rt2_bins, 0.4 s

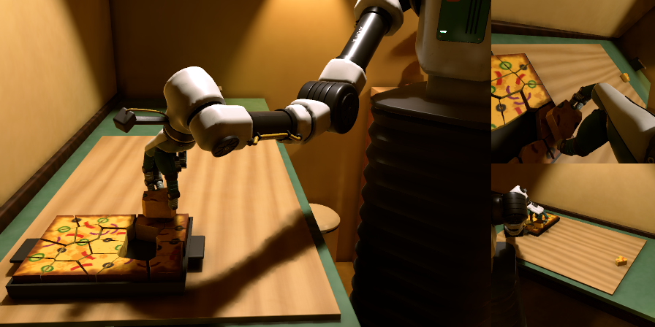R 550 -296 97, 0 0 -100, -23 -97 0, 62, tips 15 6 124, 24 84 125, 7 82 126, -10 43 56, -22 42 51. Base. Camera 974 330 439, -66 -66 -36, -71 71 1

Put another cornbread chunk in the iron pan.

0 129 128 127 128 128 128 129 128 128 128 128 128 128 128 128 128 128 128 128 128 128 128 187 202 109
